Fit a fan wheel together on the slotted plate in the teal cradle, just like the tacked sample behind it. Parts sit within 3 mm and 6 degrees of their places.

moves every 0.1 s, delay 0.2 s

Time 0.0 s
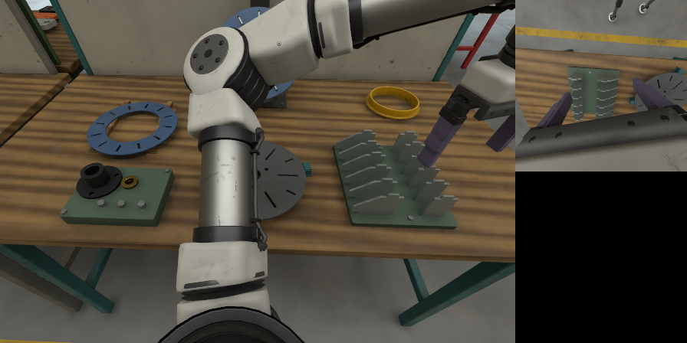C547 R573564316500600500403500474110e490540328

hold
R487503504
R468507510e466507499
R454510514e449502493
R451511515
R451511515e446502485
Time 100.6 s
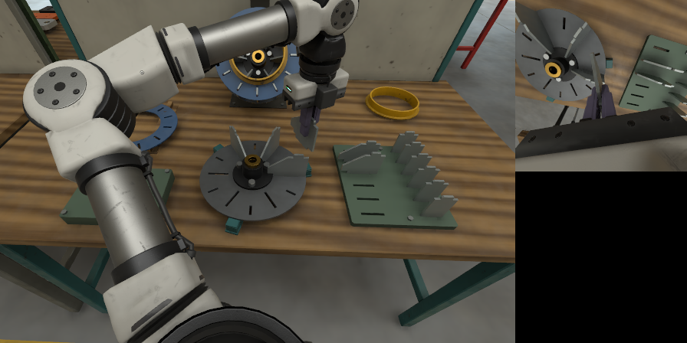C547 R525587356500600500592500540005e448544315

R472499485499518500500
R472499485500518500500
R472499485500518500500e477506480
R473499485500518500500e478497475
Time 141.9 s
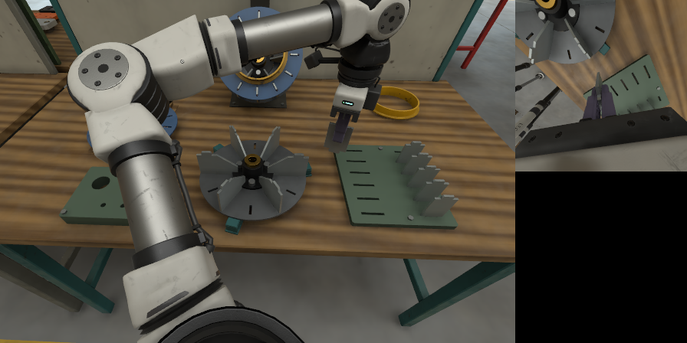C547 R540587351500600500541500591005e458542320

R461510481500507500500e464514479
R471519486499505501500
R485527493499503501500
R495532498
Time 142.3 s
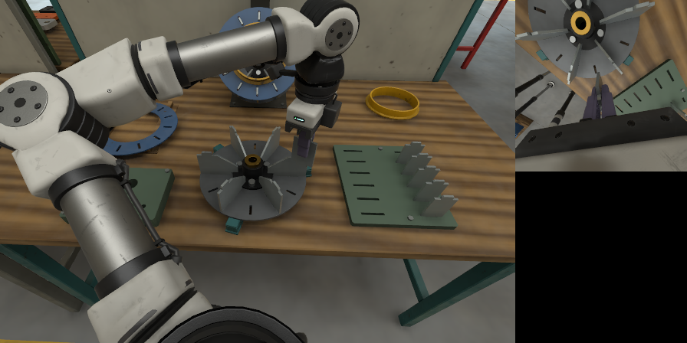C547 R522590343500600501551499586005e440546310

R500530500
R500525500
R500519500
R500514499
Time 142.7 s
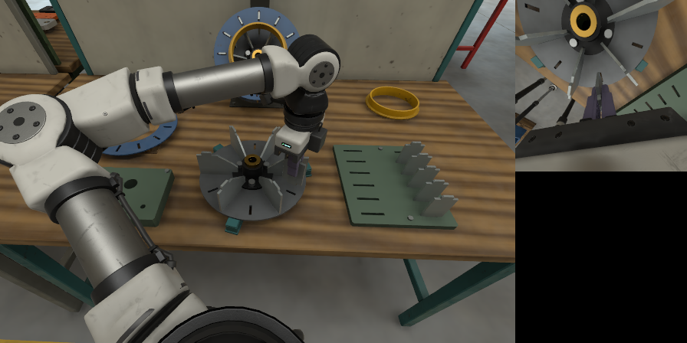C547 R519602341499600500553500585005e436552308

R501507499
R500502500
hold
hold
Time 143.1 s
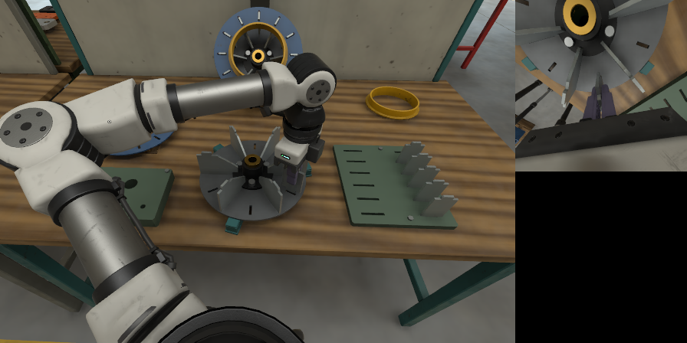C547 R519608341500600500553500585005e435554309

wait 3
R501501500
R501502500
R501503500
R500502500
R500502500
R500502500
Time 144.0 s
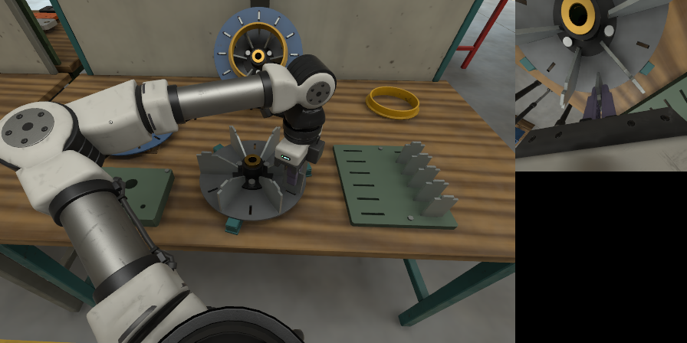C547 R520608341500600500553500585005e435555309

R500503500
R500503500
hold
hold
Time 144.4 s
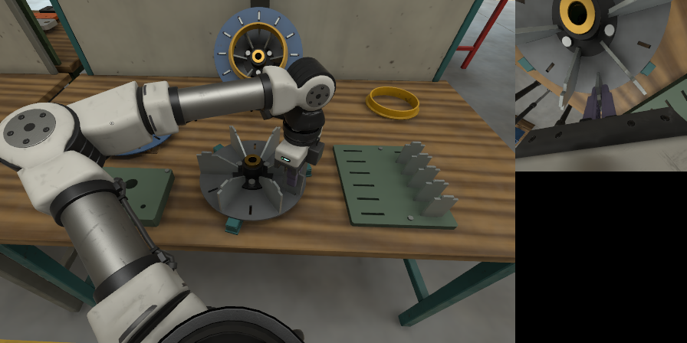C547 R520609341499600500553501585005e435555309

hold
R500501500
R500502500
R500503501
R501502501e499506501
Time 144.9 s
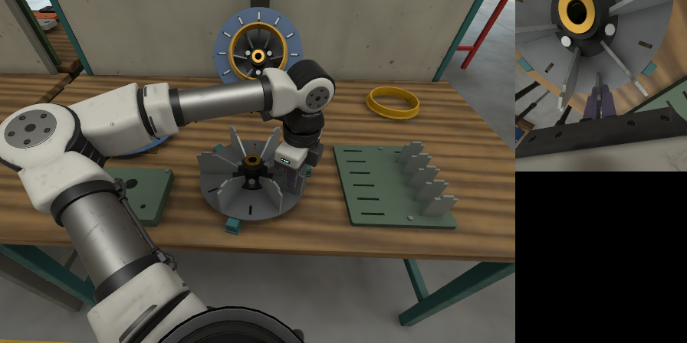C547 R519610341499600500553500585005e435555309

hold
hold
hold
hold
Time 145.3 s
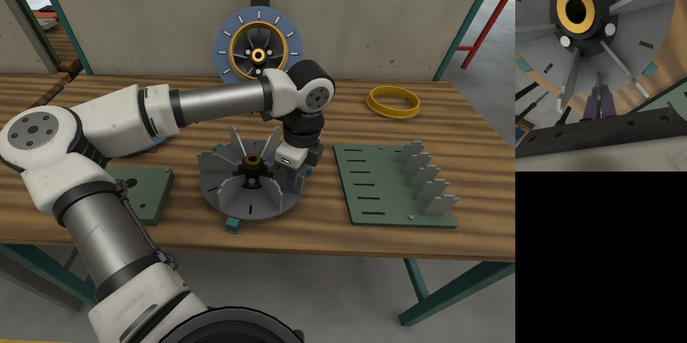C547 R520610341499600500553501585005e435556310

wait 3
R500501500501500499514
hold
hold
R501501501500500500500
hold
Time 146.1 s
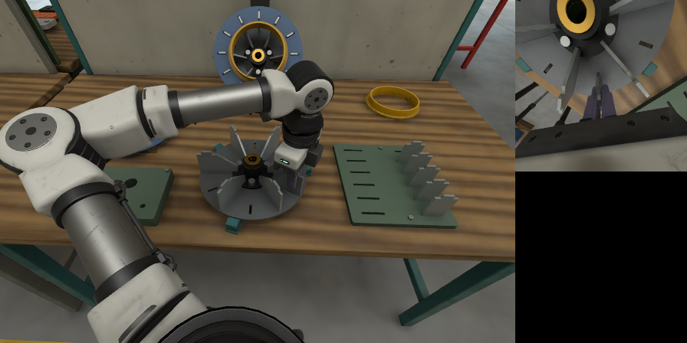C547 R520610341500600500553500585018e435557309

R500500500
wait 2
R500491500
R500481500
R499471500
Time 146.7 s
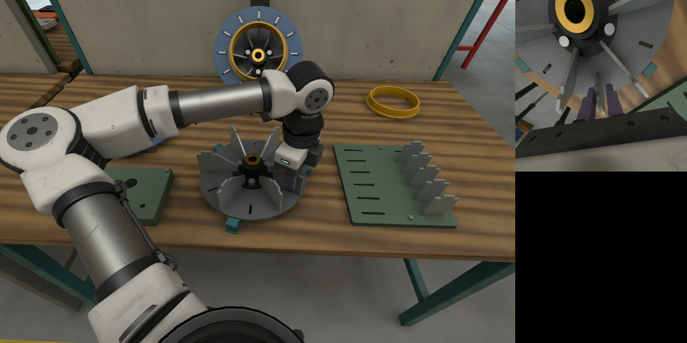C547 R520611341500600500553500585019e435557309

R502467501
R515471505500497500500
R530478511500494500500
R542489515499492500500
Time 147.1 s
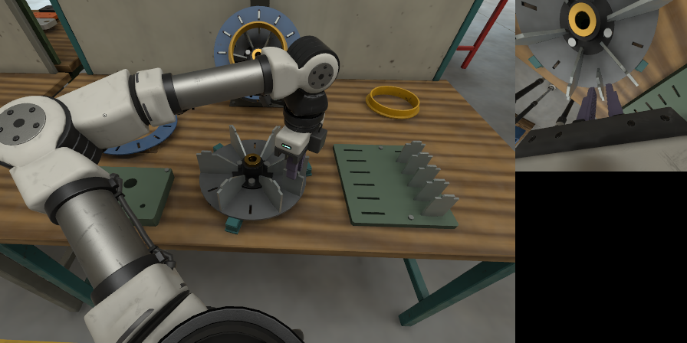C547 R520600341500600500553500585019e436551308

R549497518500491500500e545492528
R552500519500491500500
R552500519500491500500
R551500519501491500500
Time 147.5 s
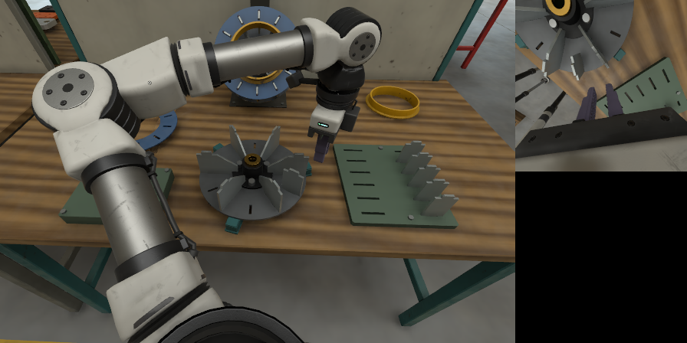C547 R536594347500600500543500590019e451546318

R551500518501491500500
R551501518501491499500
R551501518501491499500e551505512
R550501519501491500500
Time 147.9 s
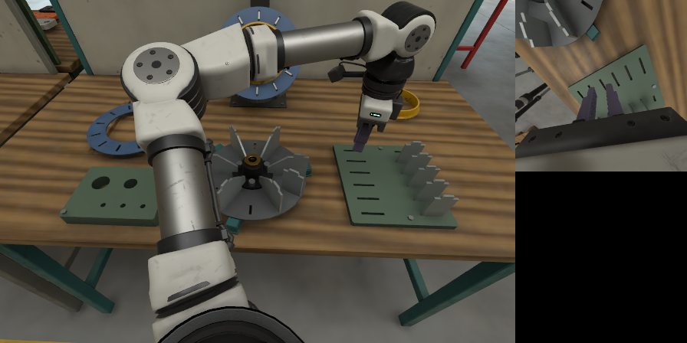C547 R558594355499600499531501595019e473544326

R550501518500491500500
R549501518500491499500
R547502517501491499500
R541507515501492500500
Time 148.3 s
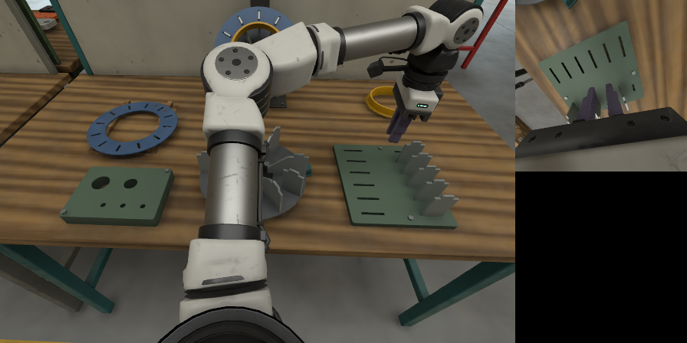C547 R579594363499600499518501598019e496546330

R533512512501493500500
R519518508501495500500
R508519504501497499500
R502513502
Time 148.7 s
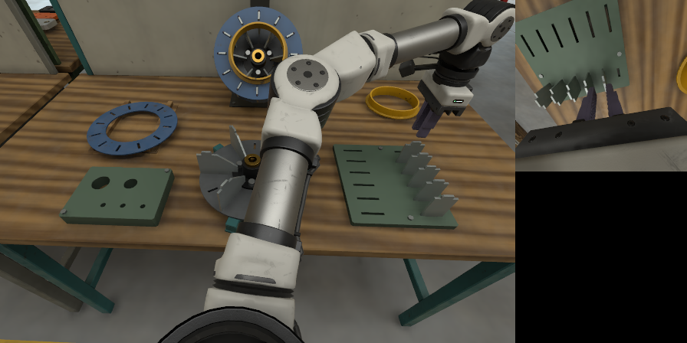C547 R597596369500600499506501600019e517550329

R500505501
hold
hold
hold
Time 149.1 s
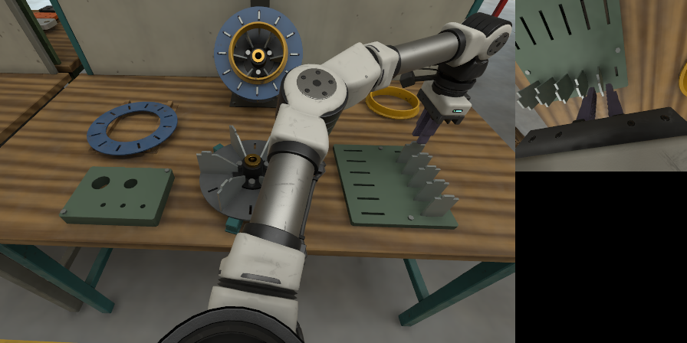C547 R599602370500600500504500600019e518552329

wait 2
R500507500
R500515499
R500523500
R500526500
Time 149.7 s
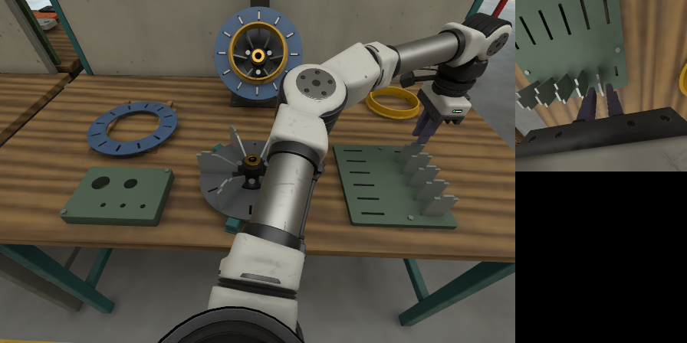C547 R599603370500600500504500600019e518553330

R500523500
R499516500
R499508500
hold
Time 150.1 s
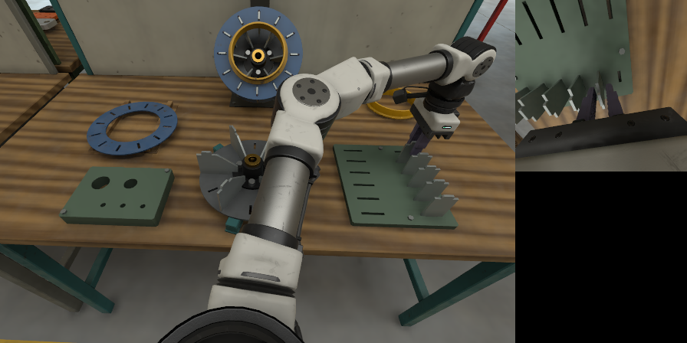C547 R599613370500600500504500600019e517557331

hold
R500500500500500500481
hold
hold
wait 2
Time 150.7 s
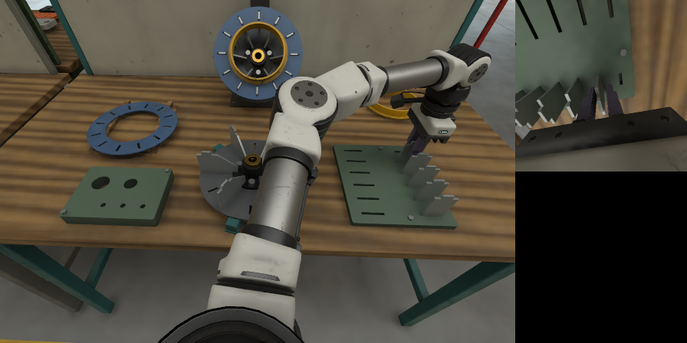C547 R599615370500600500504500600015e517558331

hold
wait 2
R500493501
R500485500
R501477500
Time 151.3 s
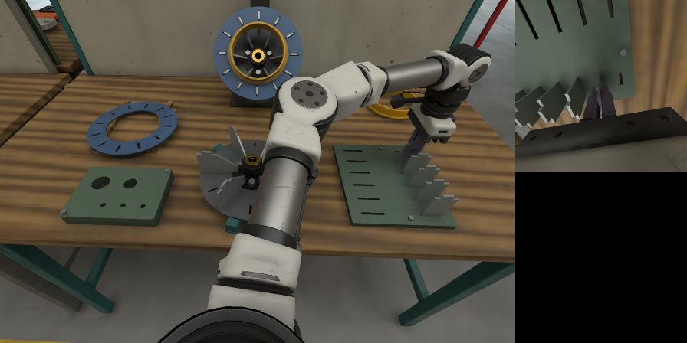C547 R599615370500600500504500600005e517558331

R501472500
R500465500
R499461499500501500500
R496462498500506501500
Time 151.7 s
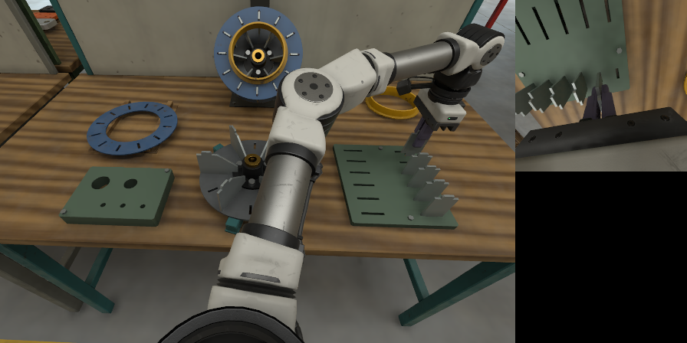C547 R599604370500600500504500600005e518554330

R491467497500513501500
R482476496500517500500
R473485495500518500500
R468493494499519500500
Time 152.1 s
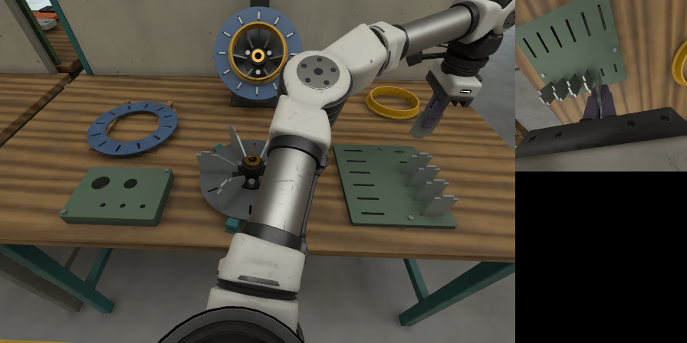C547 R596589369500600500516500599005e518547328

R467497493499519500500
R467499493500519500500
R467499493500519500500
R467499493499518500500e466503501
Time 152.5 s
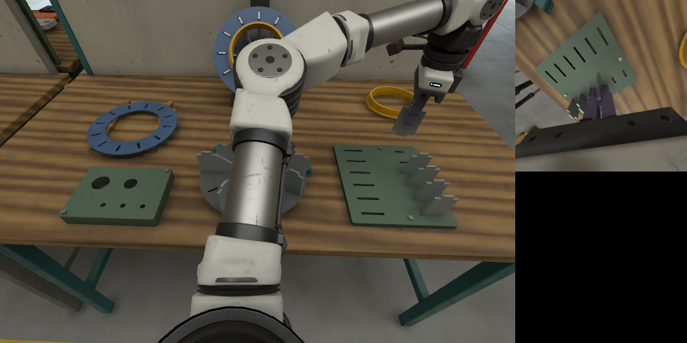C547 R583587366500600500543500590005e504544329

R468499493499518500500
R468499493500519501500
R467499493500519501500
R467500493500519500500
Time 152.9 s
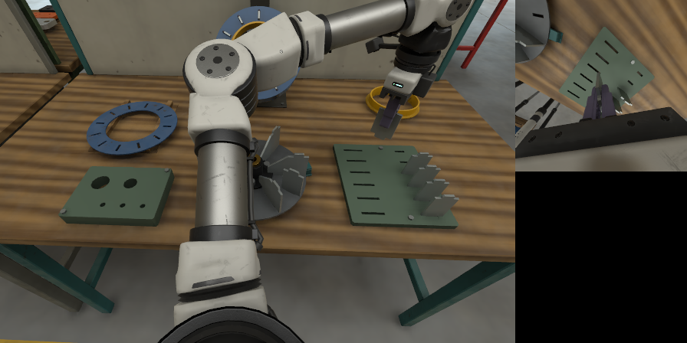C547 R569586363500600500566500575005e488544329

R467500493499519500500
R467500493499518500500
R467500494500518500500
R467500494500519500500
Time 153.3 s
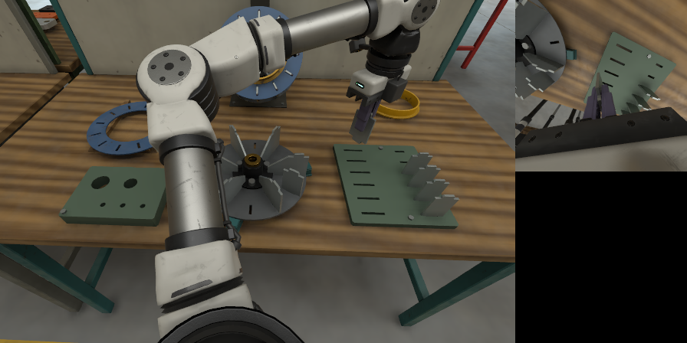C547 R555586360500600500584500553005e474545327

R468500493500519501500
R468500493500519501500e472510492
R467500493499518500500
R467499493499518500500
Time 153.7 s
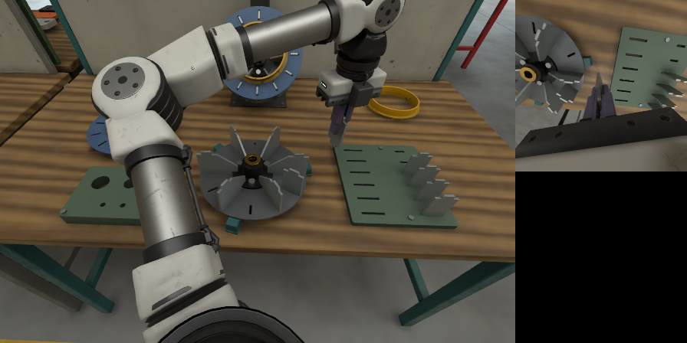C547 R539587357500600501597500525005e458549323

R467499493500519500500e473500484
R468500493500519500500e473494480
R468500492500519500500
R468500493500519500500e475502481
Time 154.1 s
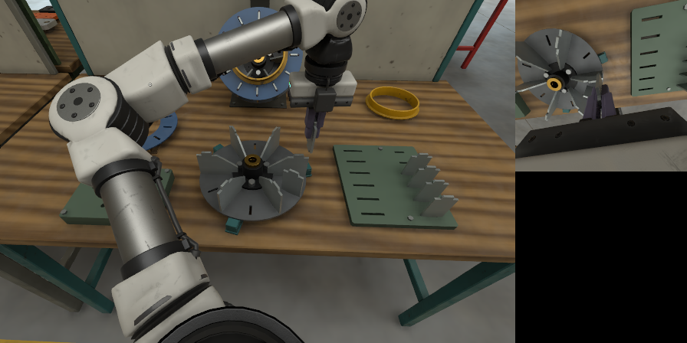C547 R527587355500600500600500501005e449551318

R468500494500518501500e476496478
R467499493500518501500
R467499493500519500500e477503479
R467500493499519500500e478498475
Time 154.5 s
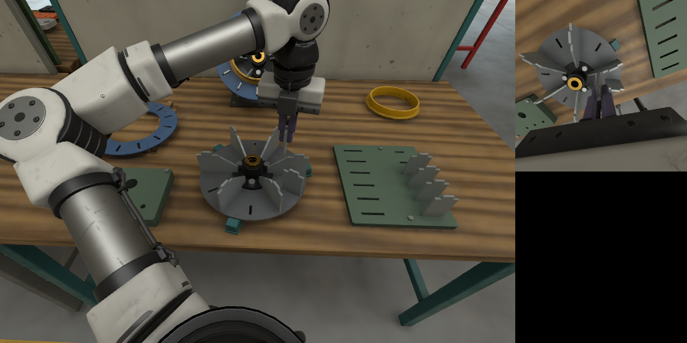C547 R513587351500600501596500473005e438550309

R467500493499519500500e480496474
R467499493500519500500e481499474
R467499494500519500500e482496473
R467500494500518501500
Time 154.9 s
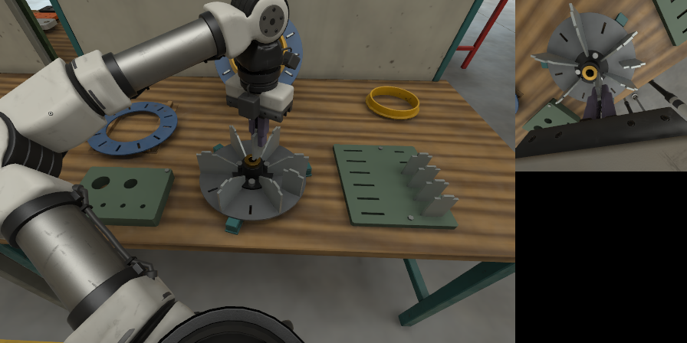C547 R499587348500600500585500447005e428550299

R467500493500518501500e484506477
R467500493500519500500e485501473
R468501494500519500500e487498473
R473507494500517500500
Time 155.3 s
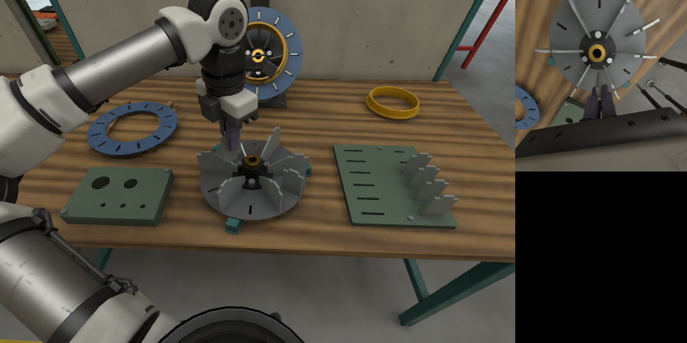C547 R484587345500600500567500426005e420551288

R479517495500515500500e490507482
R488526498499509500500e494501486
R496532499
R500531500
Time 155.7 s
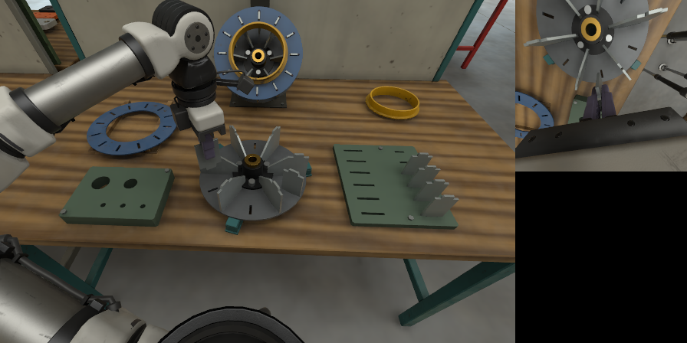C547 R474592343500600500548500412005e415553278

R500526500501500500500
R500520500
R500514500
R500508500
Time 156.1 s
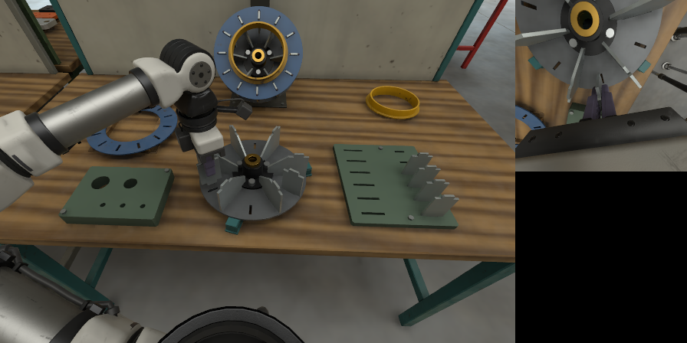C547 R474604343500600500547500412005e414556277

hold
hold
hold
R500499500
hold
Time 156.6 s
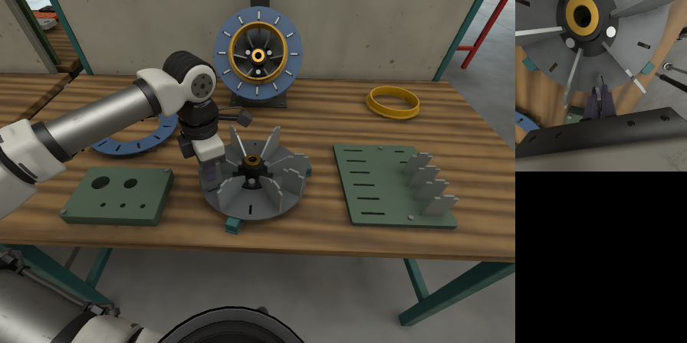C547 R474607343500600500547500412005e413558276

hold
R500501499
R500502499
hold
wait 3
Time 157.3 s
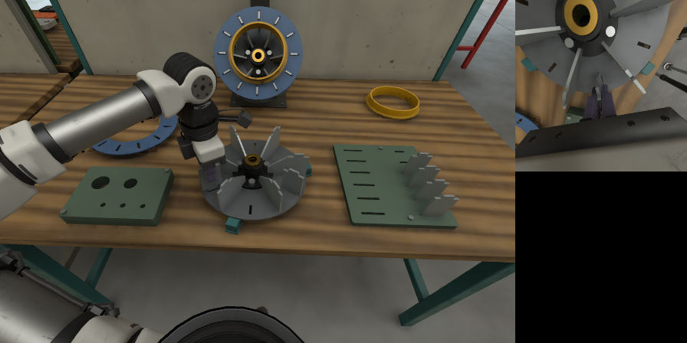C547 R473608343500600500547500412005e413558276

hold
hold
hold
R499501499
hold
hold
R500500500
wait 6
R500500500
R500501500
R500502499
R500503499
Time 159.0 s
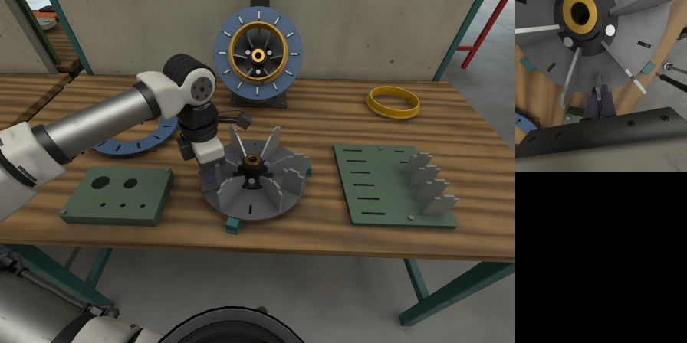C547 R473608343500600500547500412005e413558276

hold
R500501500
hold
hold
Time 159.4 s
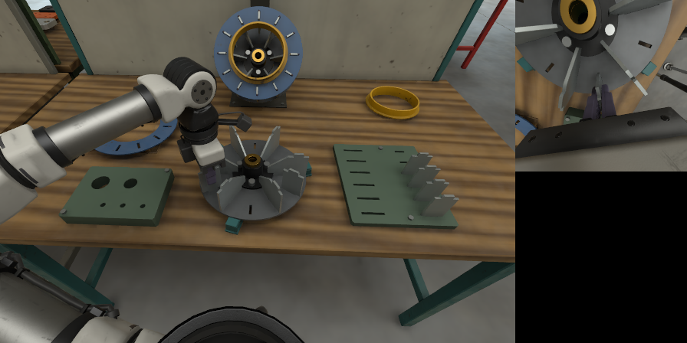C547 R473609343500600500547500412005e412559276

hold
R500501500
R500502500
R500503500
R500502500
R500501500
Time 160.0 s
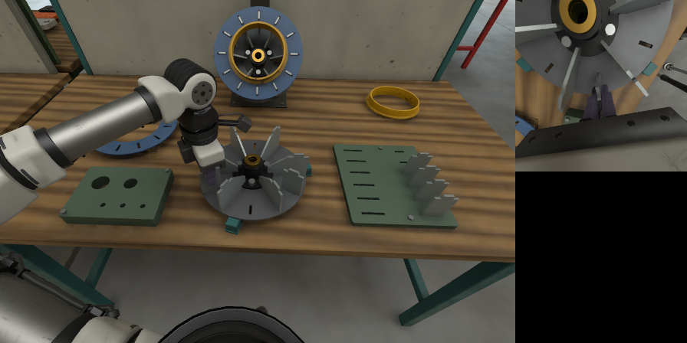C547 R473610343500600500547500412005e412559276

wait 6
R500501500500501500514
hold
R500501500500500500500
hold
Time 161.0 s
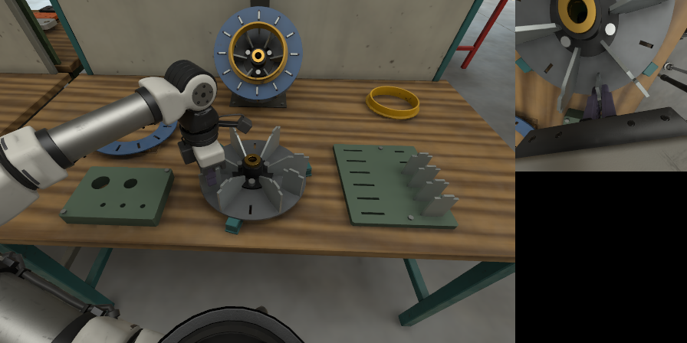C547 R473611343500600500547500412005e412559276

hold
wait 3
R500492500
R500482500
R500472500
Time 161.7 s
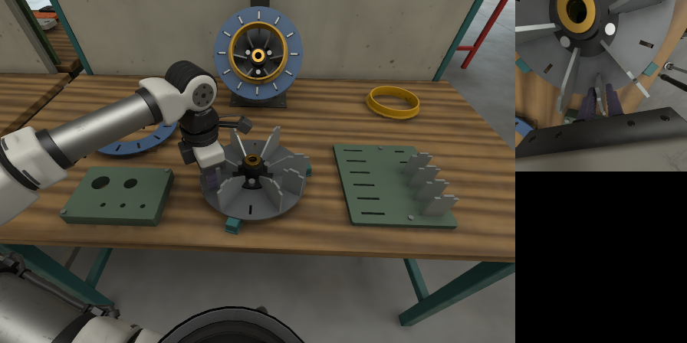C547 R473611343500600500547500412019e412560276

R503468500
R515471502500502500500
R529477504500504500500
R541488506499506500500
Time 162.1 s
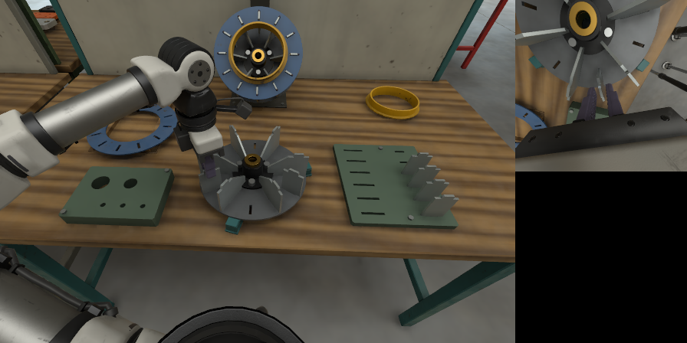C547 R474599343500600500546500411019e415553277

R547496507500506500500
R551500507500506500500
R552501507500506500500
R553501507500506500500
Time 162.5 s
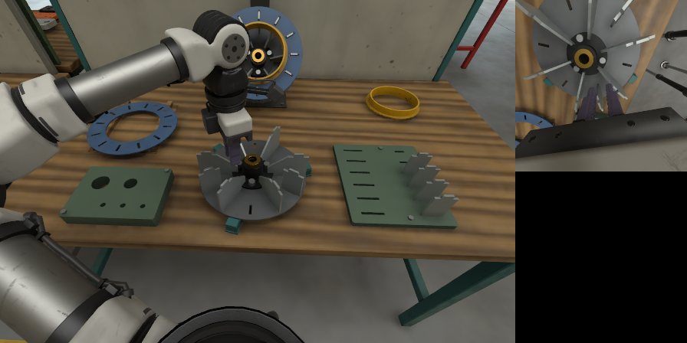C547 R489594345500600500540500408019e421549288

R552500507500506500500
R552499507500506499500
R553499507500506499500
R553500507500506500500
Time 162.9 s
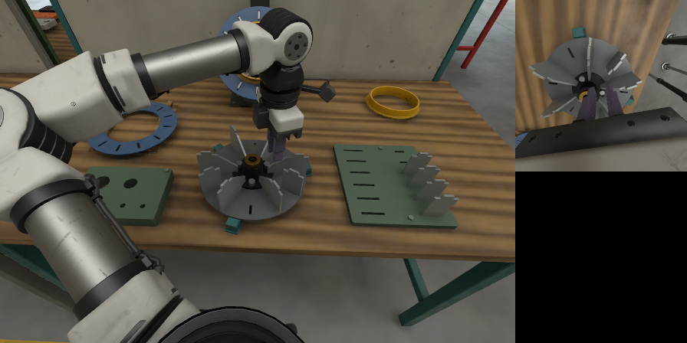C547 R512594348499600500532500405019e434545304

R552500507501506500500
R551500506501506499500
R552500506500506499500
R552500506500506500500
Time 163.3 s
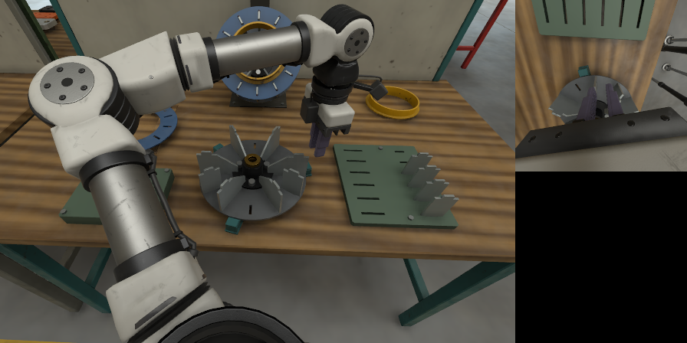C547 R534594351499600500523500403019e451544317

R551500507501506500500
R550500507501506499500
R551501507500506499500
R552501507500506500500
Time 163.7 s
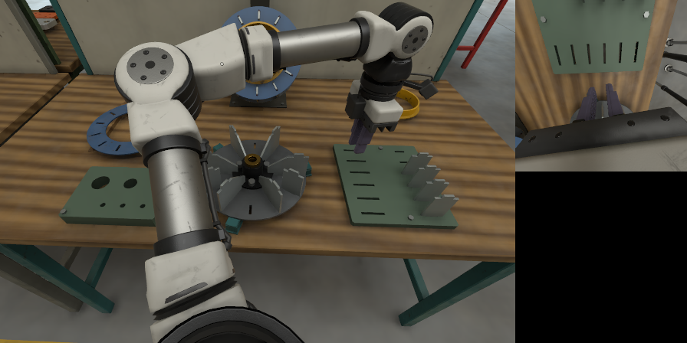C547 R556594354499600500514500401019e471544326

R552501508501506500500
R551500507501506499500
R547501506500505499500
R541506506500505500500
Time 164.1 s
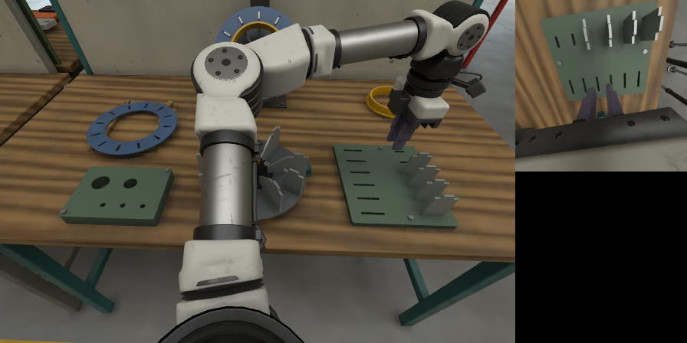C547 R578594357499600500506500400019e493546330

R532512506501504500500
R520517504501503499500
R508518502501502499500
R502511501
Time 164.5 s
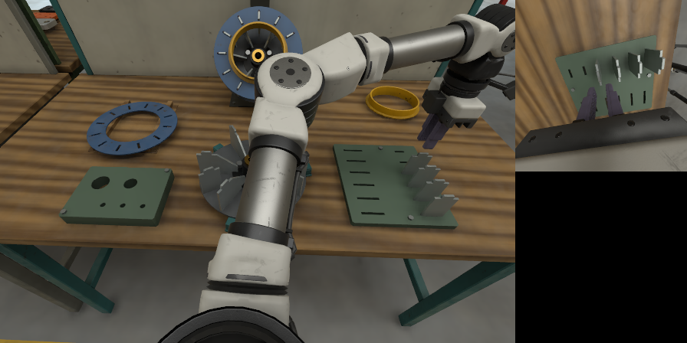C547 R596597359499600499498499400019e512549330

R500504500
hold
hold
hold
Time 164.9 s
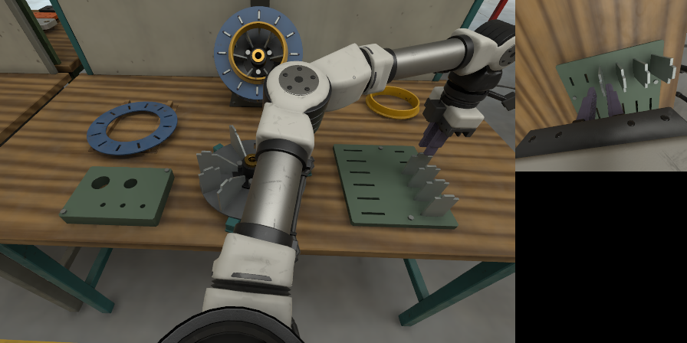C547 R598602360500600500497500400019e513552331

hold
hold
R500507500
R500515499
R500523499
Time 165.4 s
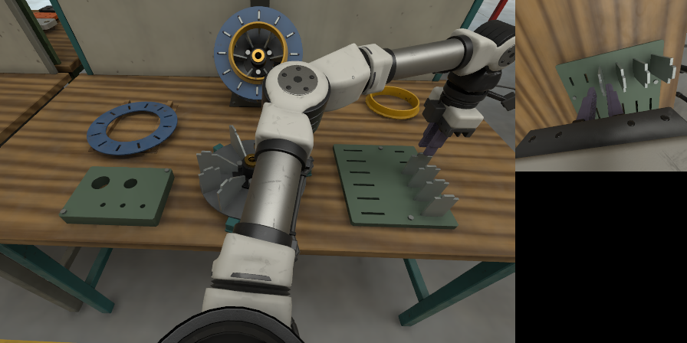C547 R598602360500600500497500400019e513552331

R500526500
R500523500
R500515500
R500508500
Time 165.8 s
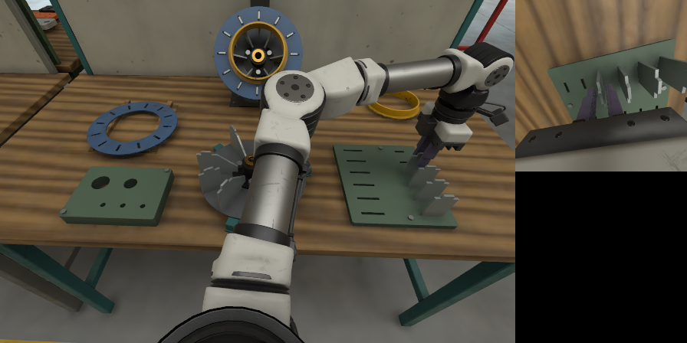C547 R598612359500600500497500400019e512555332

hold
hold
R500500501500500500481
hold
R500500500
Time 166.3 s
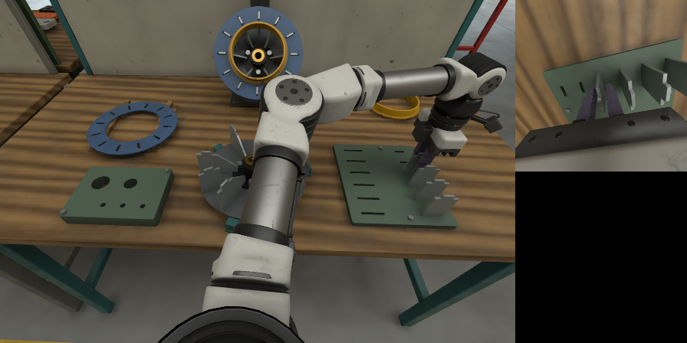C547 R598615359500600500497500400019e512557332

hold
hold
hold
hold
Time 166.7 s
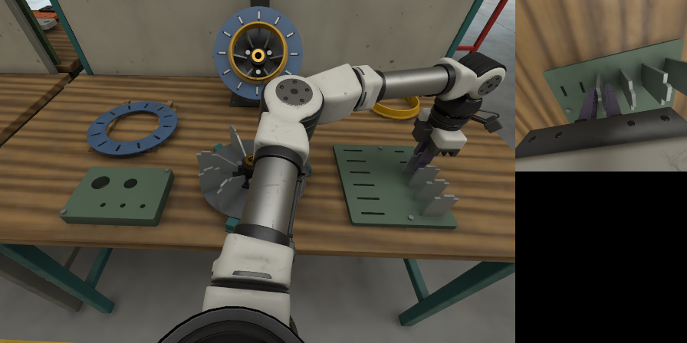C547 R598615360500600500497500400007e512558332

hold
R500493500
R500485500
R500477501
R500473500
